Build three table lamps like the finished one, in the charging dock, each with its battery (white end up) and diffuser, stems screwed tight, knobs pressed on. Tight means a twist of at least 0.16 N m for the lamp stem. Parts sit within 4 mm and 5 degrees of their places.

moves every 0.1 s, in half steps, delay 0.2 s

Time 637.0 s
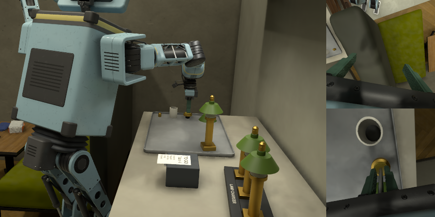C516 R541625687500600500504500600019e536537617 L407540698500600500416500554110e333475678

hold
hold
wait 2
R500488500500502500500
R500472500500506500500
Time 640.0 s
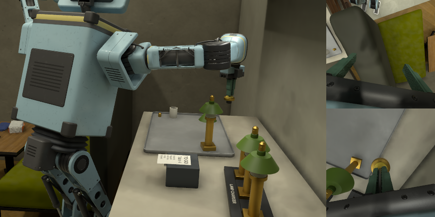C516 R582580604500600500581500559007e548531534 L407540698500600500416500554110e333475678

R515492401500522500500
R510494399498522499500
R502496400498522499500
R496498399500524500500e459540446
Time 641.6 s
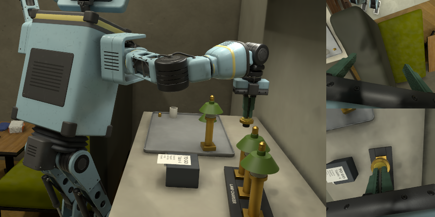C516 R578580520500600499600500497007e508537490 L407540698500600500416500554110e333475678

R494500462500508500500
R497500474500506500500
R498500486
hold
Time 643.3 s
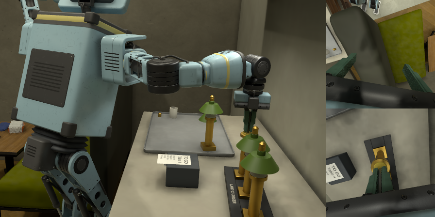C516 R577588511500600500599500489007e504539488 L407540698500600500416500554110e333476678

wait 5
R500502500
R499504502
R499506502
hold
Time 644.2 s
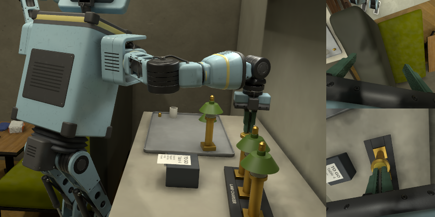C516 R577589512500600500599500489007e504539488 L407540698500600500416500554110e333476678

R500504500
R500504500
R500506500
R501508498
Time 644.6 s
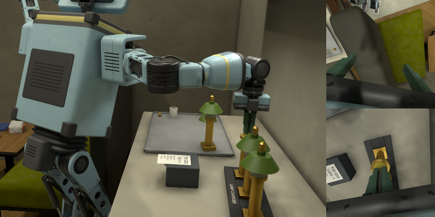C516 R577589512500600500599500489007e504539488 L407540698500600500416500554110e333476678

R500500500
hold
hold
hold
hold
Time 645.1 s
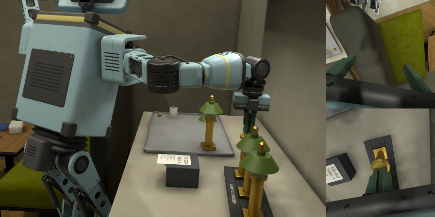C516 R577589512500600500599500489007e504539488 L407540698500600500416500554110e333476678

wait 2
R501498498
hold
R501498498
R499500497
R501502498
R500504500
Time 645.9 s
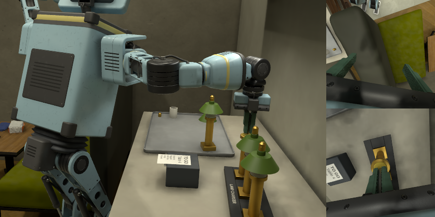C516 R577589511500600500599500489007e503539488 L407540698500600500416500554110e333476678

R500504500
R500504500
R500506500
R500506500
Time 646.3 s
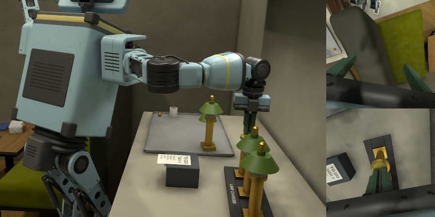C516 R577590511500600500599500489007e503539488 L407540698500600500416500554110e333476678

R500504500
R500504500
R500504500
R500504500
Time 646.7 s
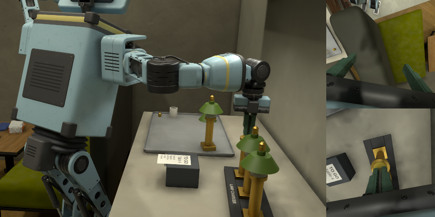C516 R577591511500600500599500489007e503539488 L407540698500600500416500554110e333476678

R500504500
R500506500
hold
R500504500
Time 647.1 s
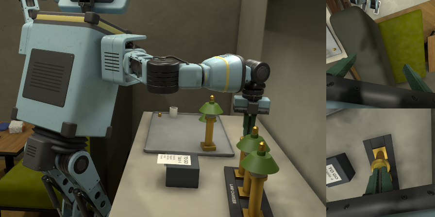C516 R577592511500600500599500489007e503539488 L407540698500600500416500554110e333476678

R500504500
R500504500
R499504502
R500504500
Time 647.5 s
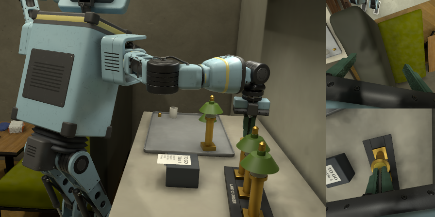C516 R577593511500600500599500489007e503539488 L407540698500600500416500554110e333476678

R500504500
R500506500
R500508500
R500500500
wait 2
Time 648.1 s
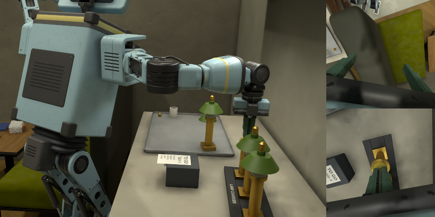C516 R577593511500600500599500489007e503539488 L407540698500600500416500554110e333476678

hold
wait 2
R500500500500500500517
hold
hold
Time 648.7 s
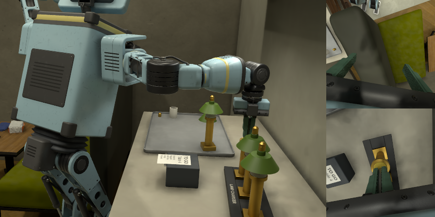C516 R577593511500600500599500489011e503539488 L407540698500600500416500554110e333476678

hold
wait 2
R500488500
R500474500500500500503
R499458502
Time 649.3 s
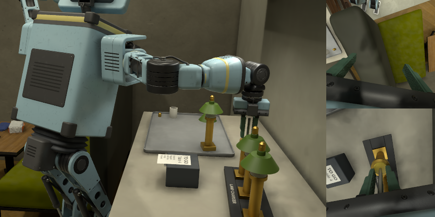C516 R577593511500600500599500489024e503539488 L407540698500600500416500554110e333476678

R499444502500500500505
R501428503
R504420506500500500503e510464507
R505430533500492500500e516450512
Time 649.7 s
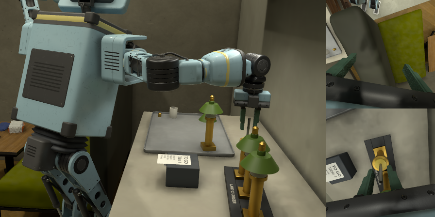C516 R577583511501600500599499489030e504535488 L407540698500600500416500554110e333476678

R506452562500484500503e526452516
R506476587499478502500
R508498596502474501504
R512508598502472501500
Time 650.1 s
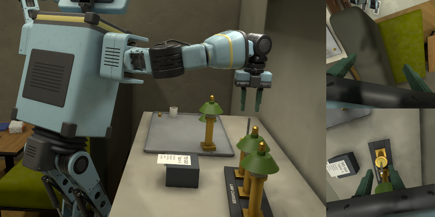C516 R578570520501600500600499497036e509526491 L407540698500600500416500554110e333476678

R512506598500472500503e552510531
R509506599500472500500
R509508599500472500503
R510508597500472500500
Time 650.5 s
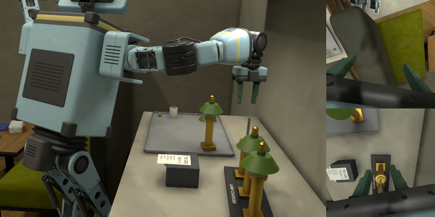C516 R580571542500600500598500518043e520528498 L407540698500600500416500554110e333476678

R510508597500472500504
R512508598502472501500
R512508603502472501503
R511508600501474498500
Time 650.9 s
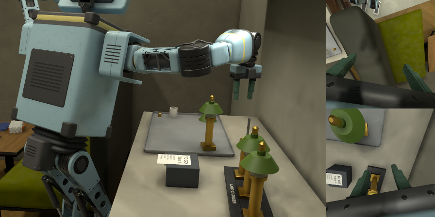C516 R582572563500600500592500538050e532530509 L407540698500600500416500554110e333476678

R511508595501474498500
R507508585500476500500
R505506575500478500504
R505504564500482500500
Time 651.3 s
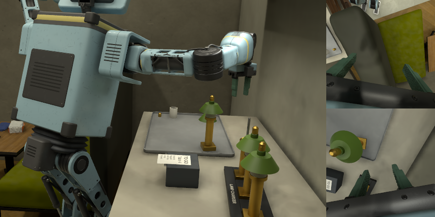C516 R584574584500600500583500556053e543535523 L407540698500600500416500554110e333476678

R505502551500486500500
R505502537501490498500
R503502528501492498500
R500500515500496500500
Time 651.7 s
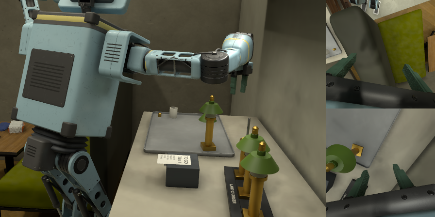C516 R585575597500600500575500566057e548539533 L407540698500600500416500554110e333476678

R500500504
hold
hold
R500500500
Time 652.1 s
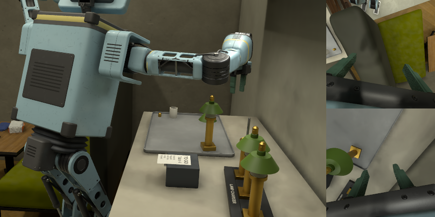C516 R585575600500600500574500568057e549539535 L407540698500600500416500554110e333476678

R497502505
R494508517501496503500e503496508
R488516534505492504500
R480522552506488507500
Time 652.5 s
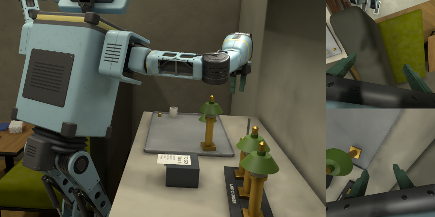C516 R585576601499600500573501568057e549539535 L407540698500600500416500554110e333476678

R470530570505484509500e514508542
R462532586507482510500
R454534600507480510500e517504563
R441538607506476511500e515500573
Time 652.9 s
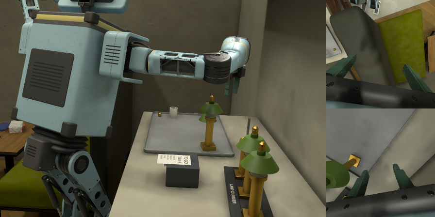C516 R579581616493600504565501576057e552541544 L407540698500600500416500554110e333476678

R433534610506474511500e511498580
R423534614507472510500e507492585
R415540613505472509500e504490592
R409532610505474509500e497484596
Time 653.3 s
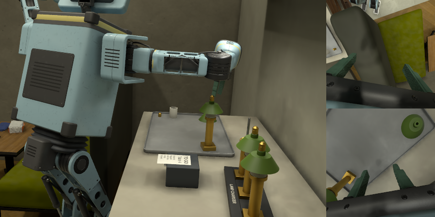C516 R564590639484599505549503587057e554540562 L407540698500600500416500554110e333476678

R409528601502474505500e490478597
R411526593502474501500e484472596
R412526585501476498500e478468595
R421524576502478496500e471462590
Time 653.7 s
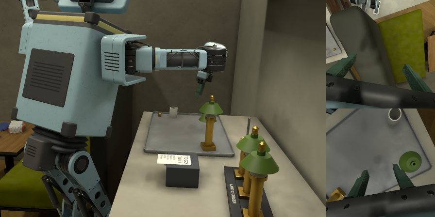C516 R545596661479598503530504595057e552536583 L407540698500600500416500554110e333476678

R430522565501480494500e466460583
R441518556500482491500e461458579
R449518547499486488500e458460571
R461514541501488487500e458462562
